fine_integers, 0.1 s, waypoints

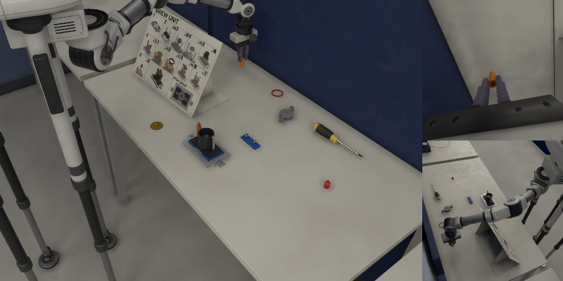R 851 252 74, 0 0 -100, -96 -27 0, 15. Base. Camera 206 -1181 988, 25 71 -66, 94 -33 0
85100,25201,7403,-25024,18955,-21,1539,0,0,0

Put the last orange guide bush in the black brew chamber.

85069,25107,12103,-25137,18845,32,42,5,38,0
